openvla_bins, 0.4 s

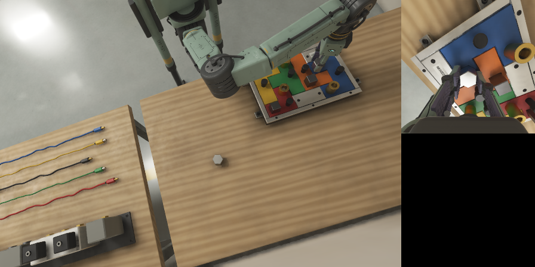R 414 -248 765, 17 29 94, -23 94 -25, 32. Base. Camera 769, -16 -29 -94

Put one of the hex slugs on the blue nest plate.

128 128 129 128 128 128 110 128 128 128
